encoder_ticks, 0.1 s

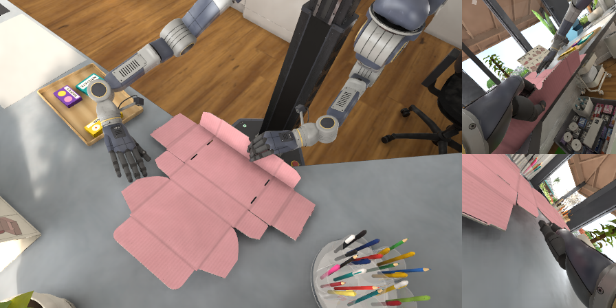R joints 24 51 -37 29 92 -68 -111, 645 -167 742, 31 30 -90, 17 91 37, 29, tips 55 104 74, 27 143 97, 4 153 102, -18 145 98, -40 123 85. L joints 0 -37 6 117 78 -40 -85, 345 97 784, 46 -33 -82, -67 48 -57, 0, tips 21 -46 121, 22 -61 126, 5 -49 123, -13 -66 119, -28 -86 110. Torso joints 530. Base. Camera 807 282 1554, -45 -26 -86, -65 75 11
2323,2629,1629,2377,3096,1273,790,29,55,104,74,27,143,97,4,153,102,-18,145,98,-40,123,85,2050,1625,2111,3376,2933,1589,1082,0,21,-46,121,22,-61,126,5,-49,123,-13,-66,119,-28,-86,110,530,0,0,2048

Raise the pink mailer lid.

2311,2629,1630,2378,3095,1277,796,30,55,104,75,27,143,97,4,154,100,-18,145,98,-40,123,85,2050,1625,2110,3372,2938,1589,1080,0,17,-61,113,21,-53,124,5,-40,119,-12,-66,118,-28,-86,110,530,0,0,2048
